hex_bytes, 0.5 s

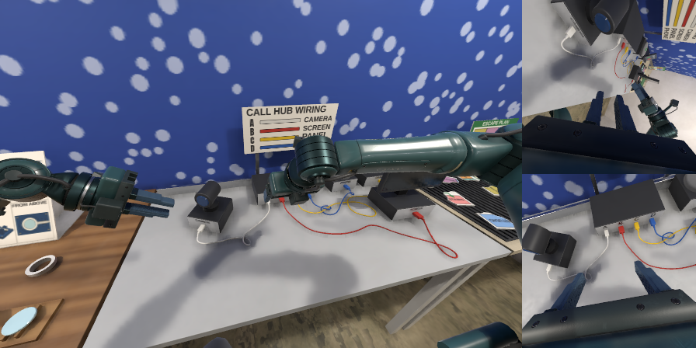R 63 300 370, -12 82 56, 98 0 21, 88. L -216 274 294, 75 57 32, 53 -82 22, 21. Base. Camera 505, 0 53 85, 100 0 0

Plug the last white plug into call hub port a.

7FA7F67EC800800800330800800800800800800CFC800800800
